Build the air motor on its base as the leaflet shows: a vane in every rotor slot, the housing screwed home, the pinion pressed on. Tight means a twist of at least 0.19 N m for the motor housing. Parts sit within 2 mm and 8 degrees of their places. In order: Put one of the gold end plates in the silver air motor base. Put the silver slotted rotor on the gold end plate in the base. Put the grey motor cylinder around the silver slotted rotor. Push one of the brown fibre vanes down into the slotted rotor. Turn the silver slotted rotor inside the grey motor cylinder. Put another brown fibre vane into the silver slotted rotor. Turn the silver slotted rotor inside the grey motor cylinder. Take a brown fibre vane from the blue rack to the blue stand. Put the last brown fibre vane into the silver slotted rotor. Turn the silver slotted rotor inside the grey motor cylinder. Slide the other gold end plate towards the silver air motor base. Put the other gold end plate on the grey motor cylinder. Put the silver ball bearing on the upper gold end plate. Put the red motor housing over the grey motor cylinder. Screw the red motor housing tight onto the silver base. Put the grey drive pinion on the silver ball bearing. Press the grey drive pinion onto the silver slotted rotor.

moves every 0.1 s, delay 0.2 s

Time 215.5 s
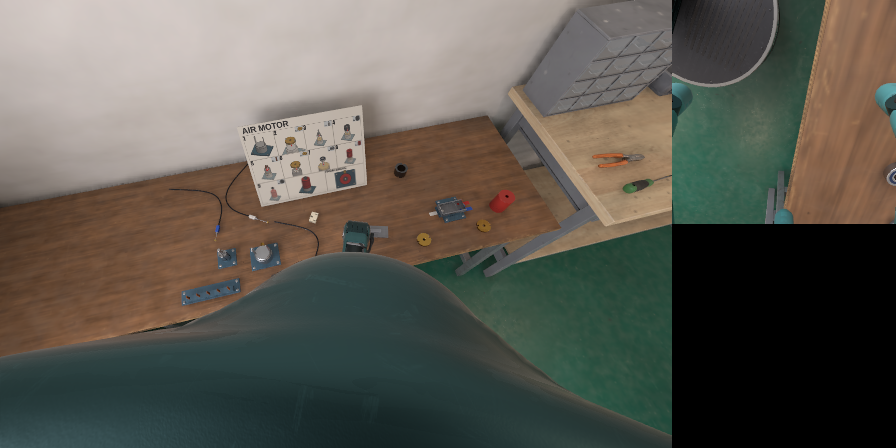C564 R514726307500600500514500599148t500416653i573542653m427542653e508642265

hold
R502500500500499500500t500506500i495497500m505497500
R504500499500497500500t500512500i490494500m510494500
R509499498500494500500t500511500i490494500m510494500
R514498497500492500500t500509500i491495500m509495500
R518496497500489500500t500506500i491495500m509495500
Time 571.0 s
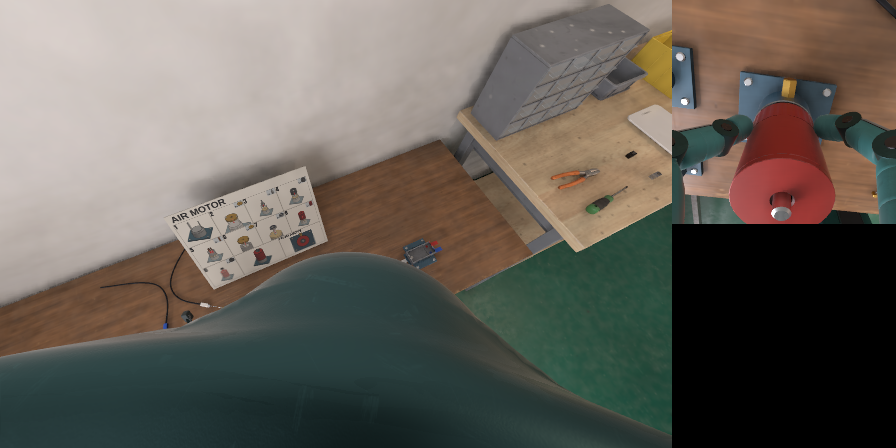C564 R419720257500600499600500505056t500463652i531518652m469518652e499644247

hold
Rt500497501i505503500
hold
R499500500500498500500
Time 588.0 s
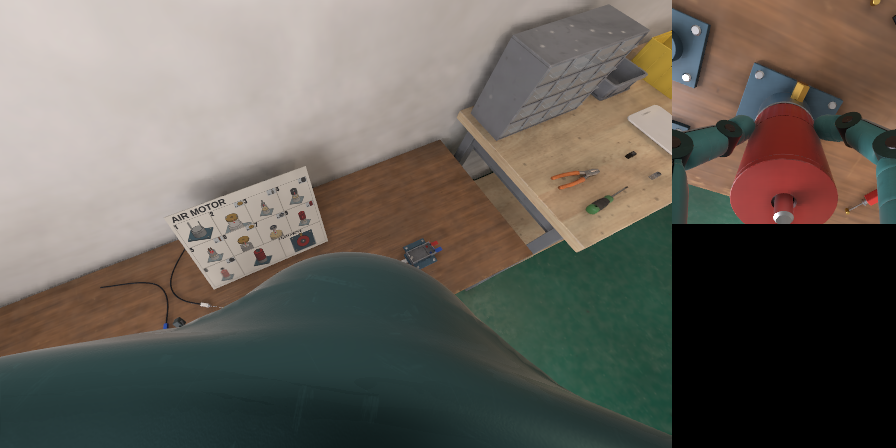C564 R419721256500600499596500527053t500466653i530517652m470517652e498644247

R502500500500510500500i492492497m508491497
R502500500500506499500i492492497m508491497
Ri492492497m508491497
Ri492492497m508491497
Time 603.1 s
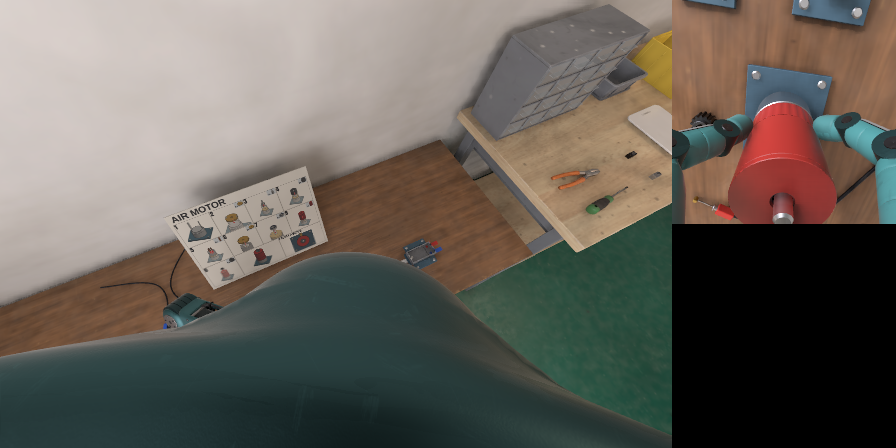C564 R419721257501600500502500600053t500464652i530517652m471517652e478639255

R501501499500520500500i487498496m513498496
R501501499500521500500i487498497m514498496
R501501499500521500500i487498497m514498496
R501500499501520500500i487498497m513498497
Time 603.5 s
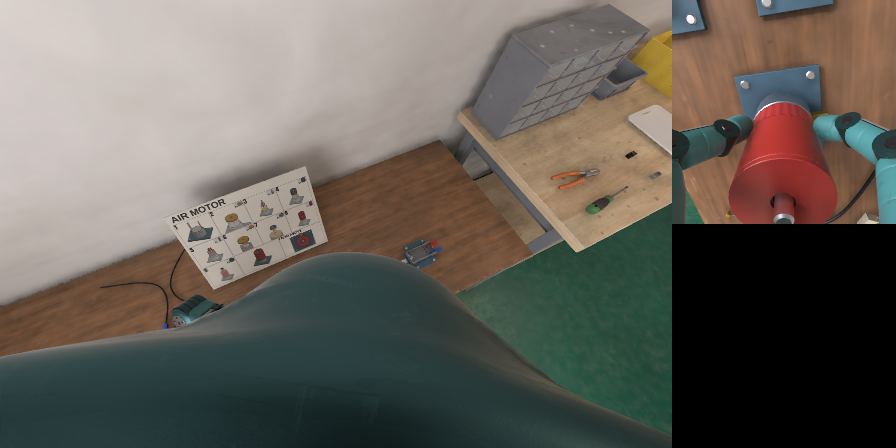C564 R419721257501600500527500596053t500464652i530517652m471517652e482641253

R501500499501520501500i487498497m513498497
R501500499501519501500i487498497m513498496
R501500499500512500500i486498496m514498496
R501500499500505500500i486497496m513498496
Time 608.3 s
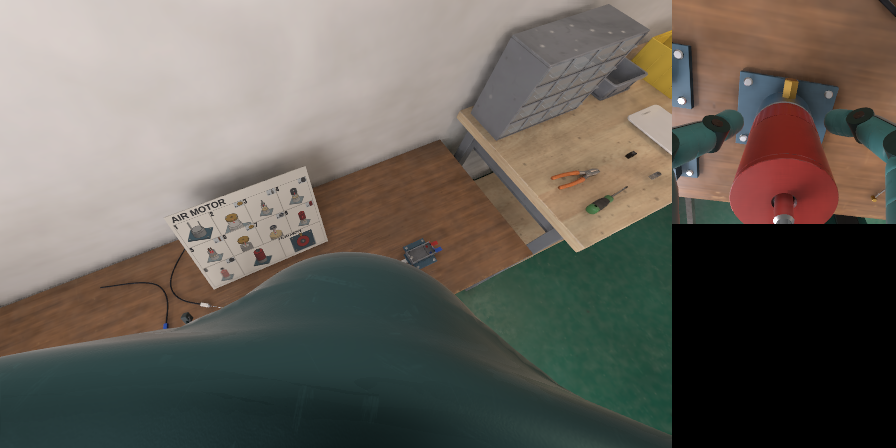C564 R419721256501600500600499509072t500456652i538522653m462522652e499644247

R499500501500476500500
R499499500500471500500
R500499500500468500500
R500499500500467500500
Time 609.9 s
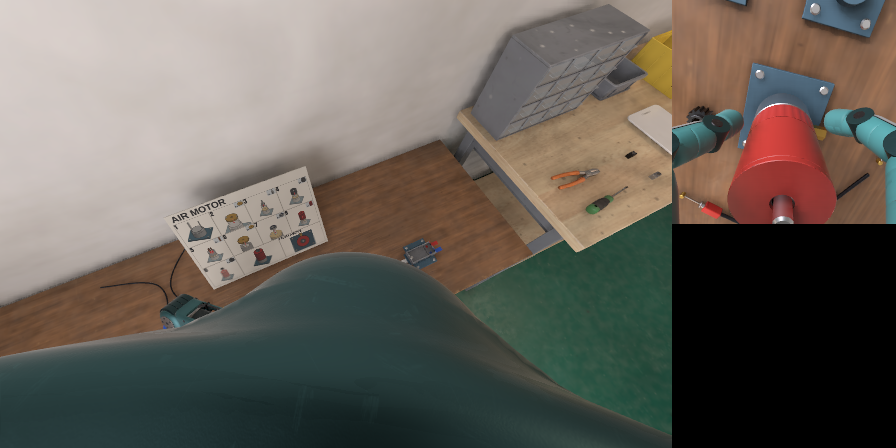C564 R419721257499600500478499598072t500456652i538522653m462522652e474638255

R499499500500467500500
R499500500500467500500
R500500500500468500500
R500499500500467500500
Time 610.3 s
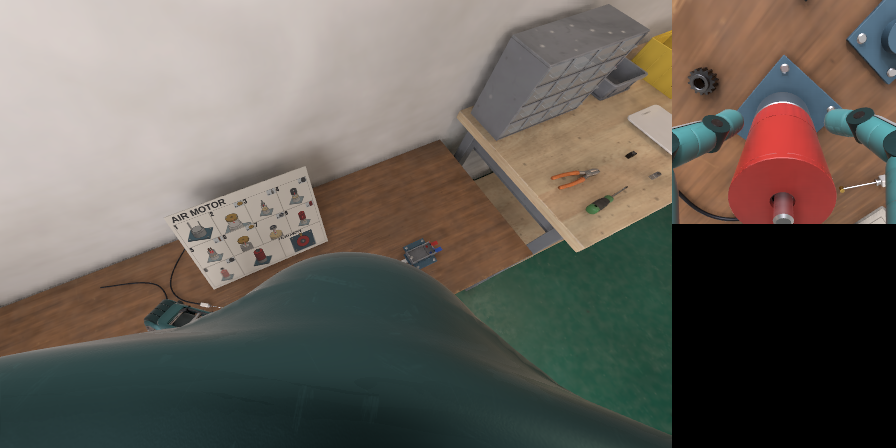C564 R419721257499600500436500577072t500456652i538522653m462522652e466634256

R500500500501467500500
R501500500501467499500
R500500500500467499500
R500500500500467500500
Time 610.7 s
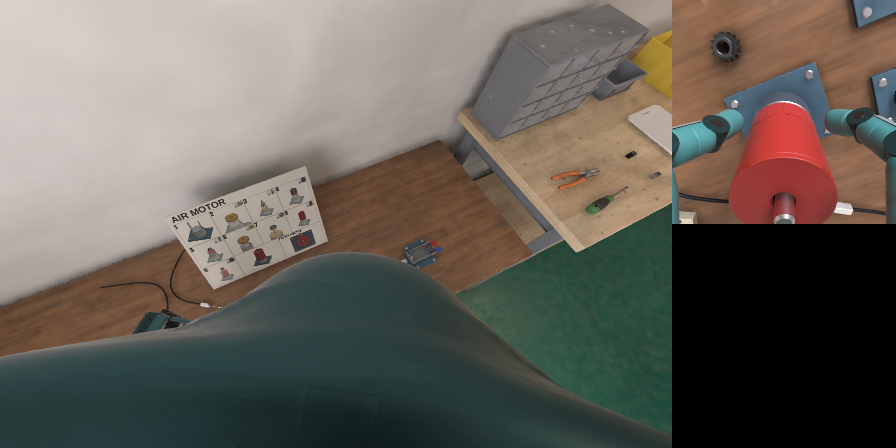C564 R419721257499600500408499540072t500456652i538522653m462522652e460631254

R499500500500468500500
R500500499500468500500
R500499499500467500500
R501500500501467500500
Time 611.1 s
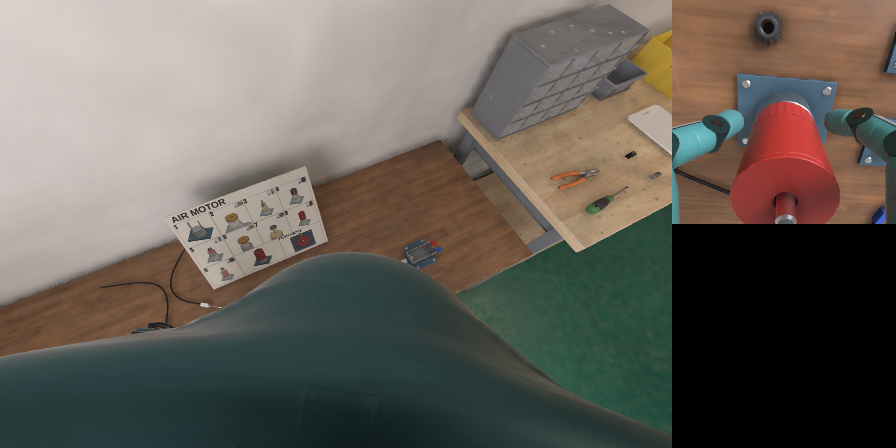C564 R419721257500600500400500494072t500456652i538522653m462522652e458630251

R500500500501467500500
R500500500500467500500
R500500500500467500500
R500500499500467500500
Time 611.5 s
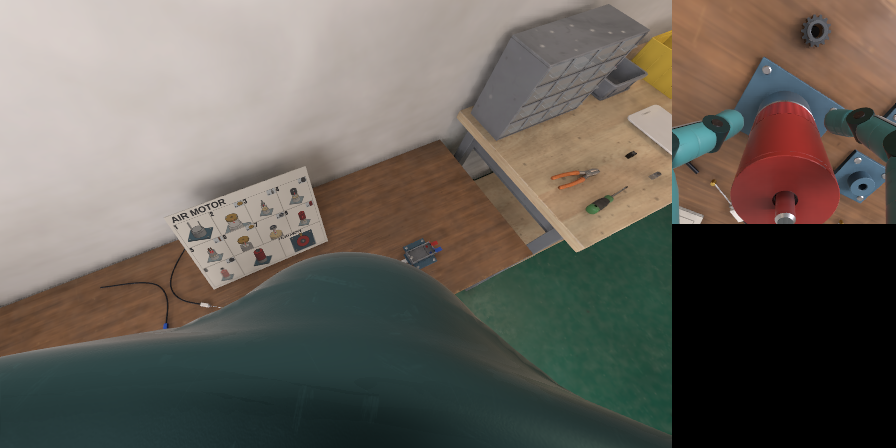C564 R419721257500600500414500449072t500456652i538522653m462522652e461632247

R501500499500467501500
R501500499500468501500
R501501500500468501500
R500500500500467500500
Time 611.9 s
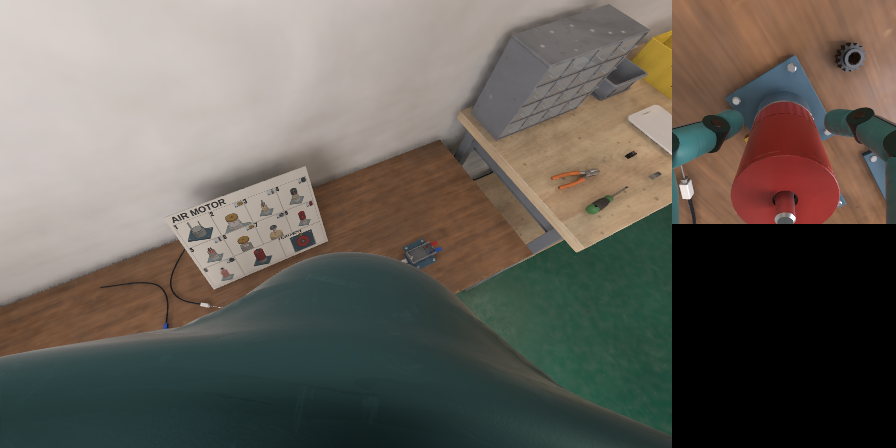C564 R419721257500600499446499416072t500456652i538522653m462522652e468636244

R500500500501467500500
R500500500501467501500
R500501500500467501500
R501500500500467500500
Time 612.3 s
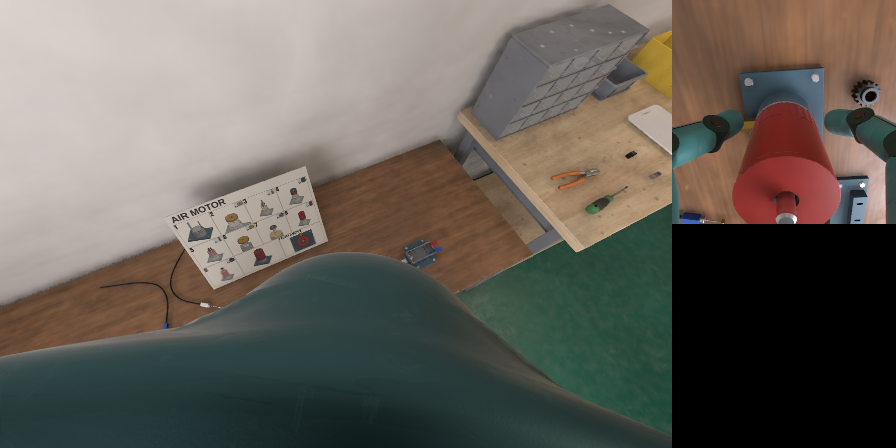C564 R419721257500600500490500400072t500456652i538522653m462522652e477639244

R501500500500468500500
R501500500500467500500
R500500500500467501500
R500500500500467501500
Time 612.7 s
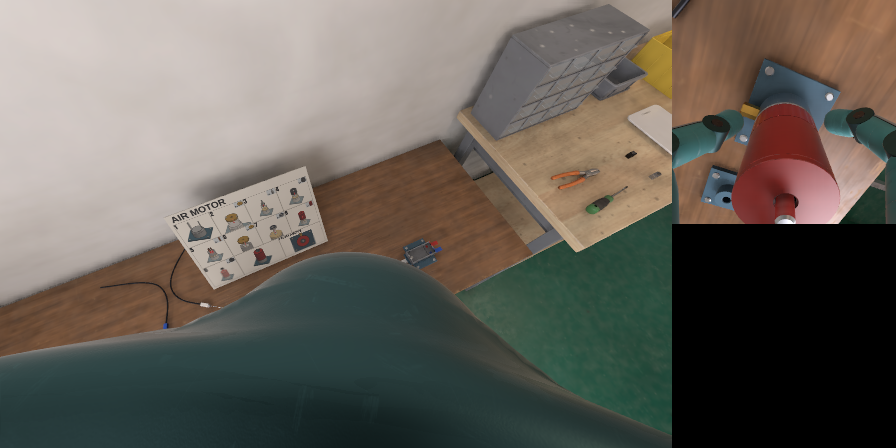C564 R419721257501600500536499407072t500456652i538522653m462522652e486642244

R500500500500468500500
R501500500500468500500
R500500500499469500500
R500500501500473500500
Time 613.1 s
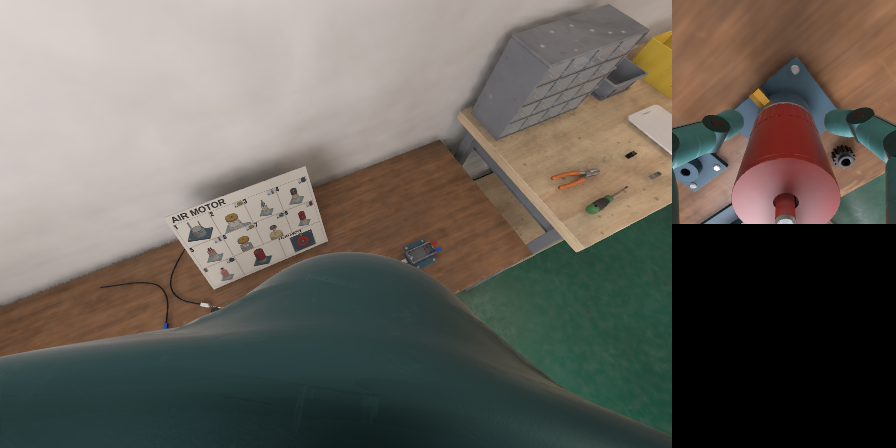C564 R418721256501600500574500433072t500456652i538522653m462522652e494643245

R500500501500478501500
R501500501500484501500
R501500500500489500500
R501500500500493500500
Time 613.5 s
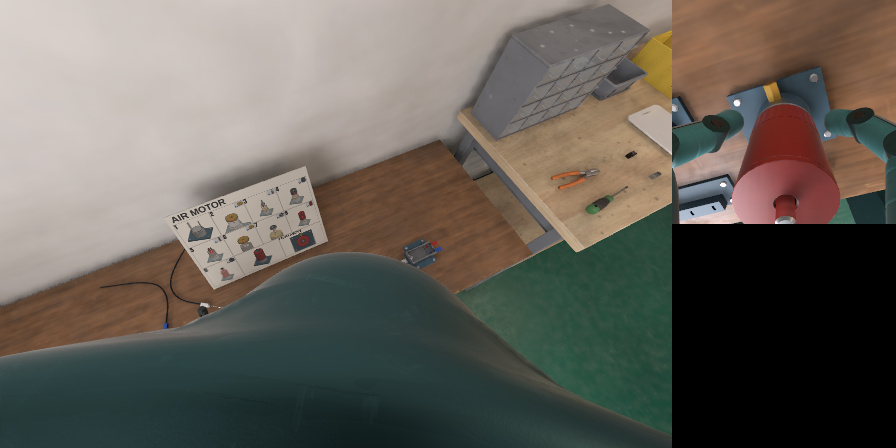C564 R419721257500600500593500464072t500456652i538522653m462522652e498644246

hold
hold
hold
R500500500t500505500i496497500m504498500
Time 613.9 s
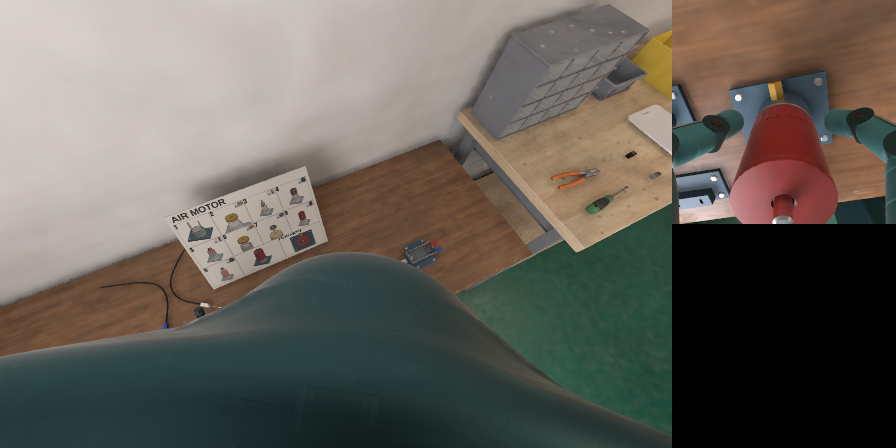C564 R419721257500600500596500472072t500456652i538522653m462522652e499644246

hold
Rt500505500i496497500m504498500
Rt500505500i495497500m504498500
Rt500505500i495497500m504497500
Rt500505500i495497500m504497500
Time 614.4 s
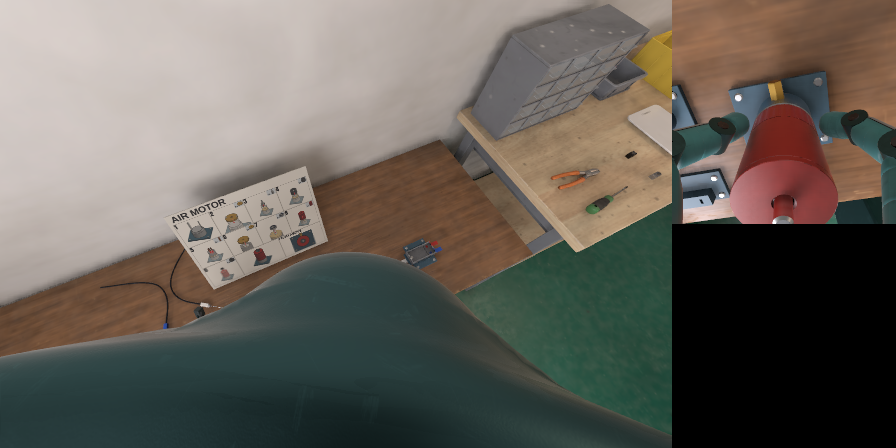C564 R419721257500600500596500472062t500461652i534520653m466520652e499644246

Rt500501500i495497500m504498500
Rt500502499i497498499
Rt500505499i493496498m507496498
Rt500509497i489494496m511494496
Rt500509498i488493496m511493496
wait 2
R500500500500502500500
R500500500500505500500
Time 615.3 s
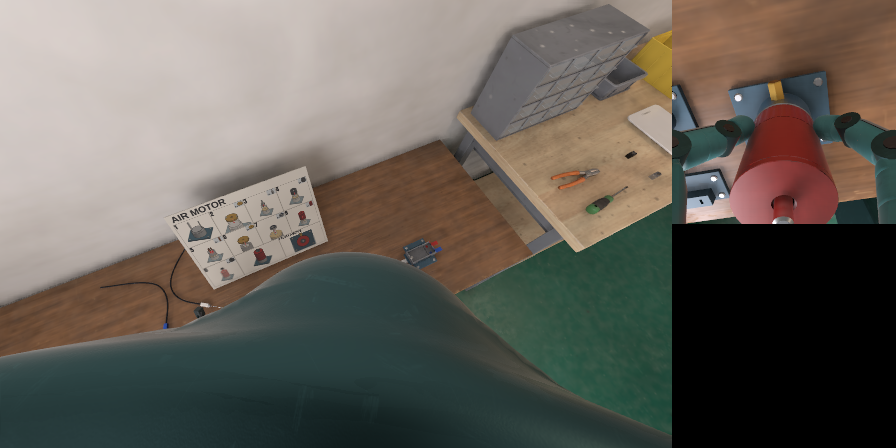C564 R419721257500600500596500472053t500465652i530517653m469518652e499644246

R500500500500509500500
R500500500500513500500
R500500500500516500500
R500500500500519500500
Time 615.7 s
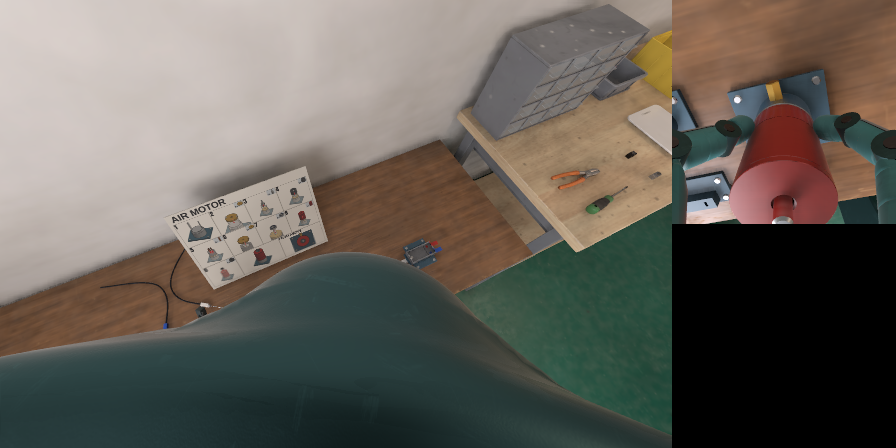C564 R419721257500600500594500466053t500465652i530517653m469518652e498644246

R500500500500520499500
R500500500500520499500
R500500499500520500500
R499500499500520500500
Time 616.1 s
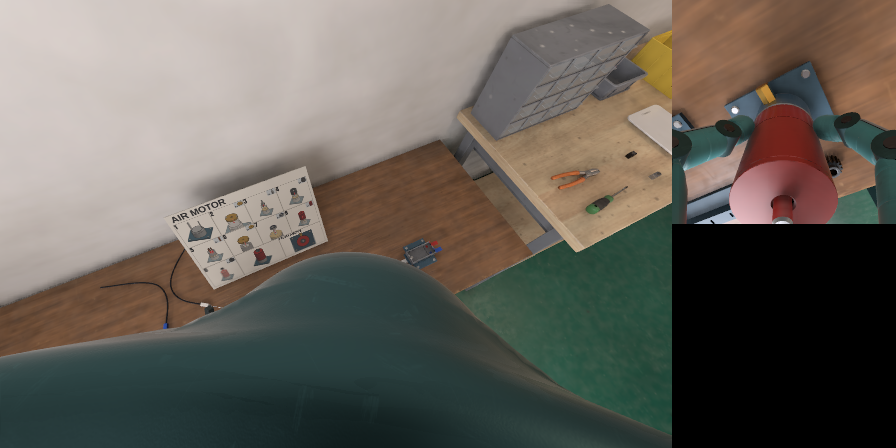C564 R419721257500600500582500443053t500465652i530517653m469518652e496644246

R499500499500520500500
R499499499500520500500
R499500499500521500500
R499500499500520500500
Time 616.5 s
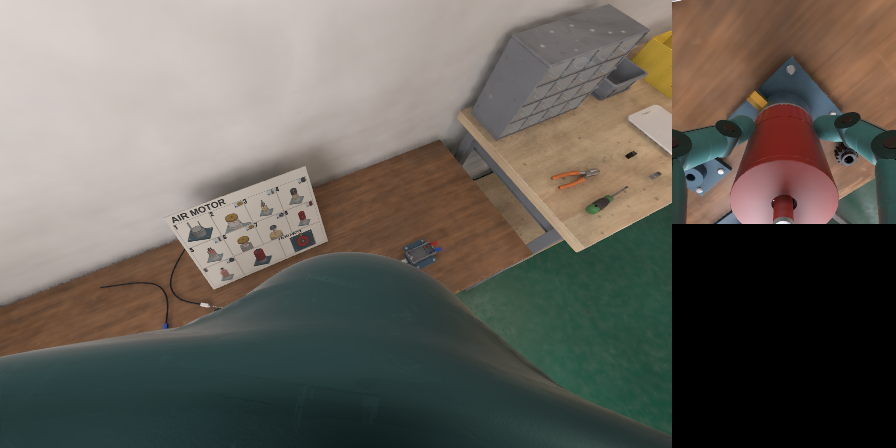C564 R419721256500600500563500422053t500465652i530517653m470518652e493643245

R499500499499520500500
R499500500499520500500
R499500500500520500500
R499499499500520499500
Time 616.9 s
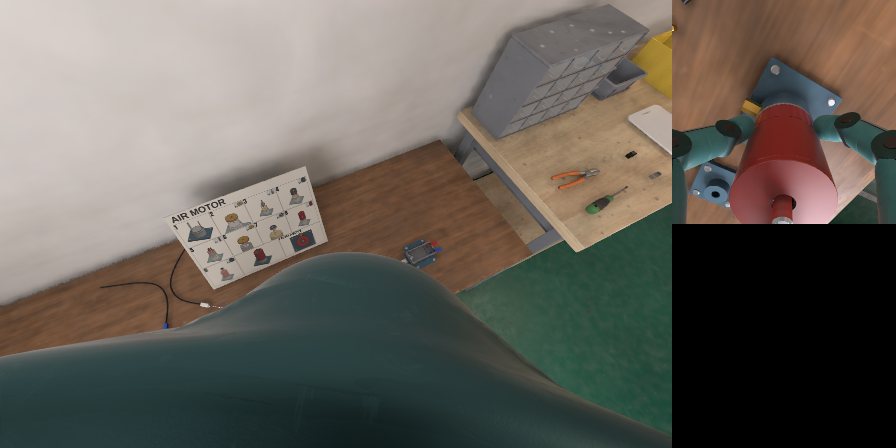C564 R419721256500600500538500408053t500465652i530517653m470518652e488642244

R499500499500520499500
R499500500499520500500
R499500500499520500500
R498500500500520500500
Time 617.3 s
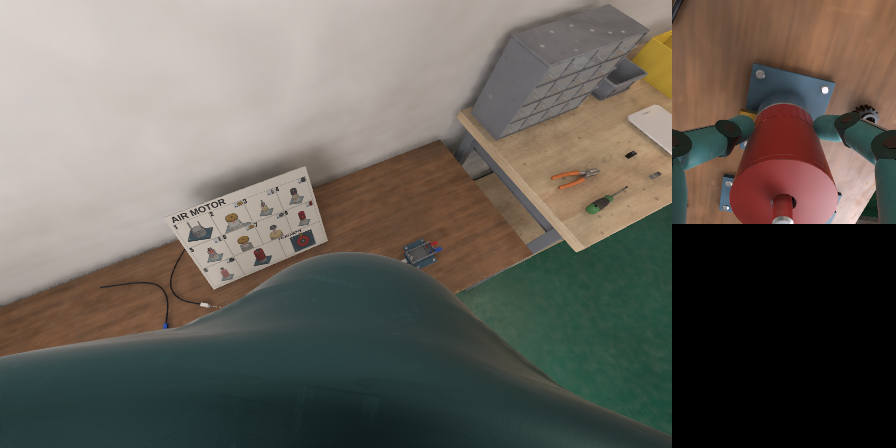C564 R419721257500600500511500401053t500465652i530517653m470518652e482641244

R498500499500520500500
R498500500500520500500
R498500500499520500500
R498500500499520500500t500509497i489492496m510494497
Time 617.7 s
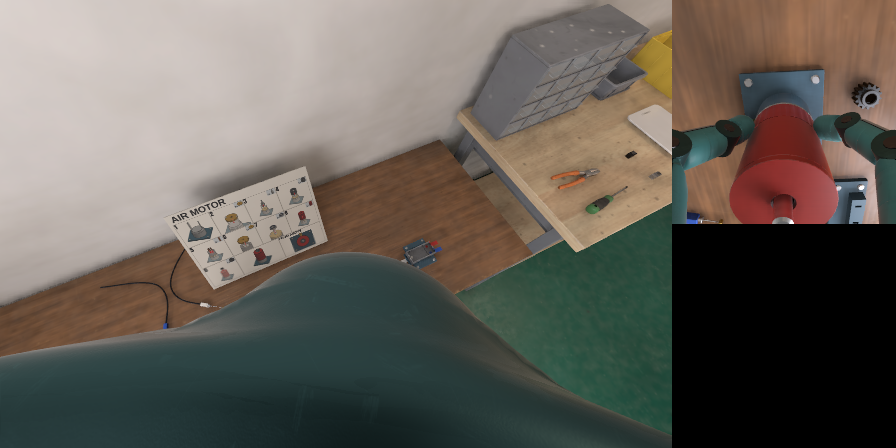C564 R419721257500600500482500402053t500465652i530517652m470517652e477639244

R498500500499520500500i489492496
R498500500500520500500i489492496m509494497
R498499500500518500500i489492496m509494497
R498499500500514500500i489492496m509494497
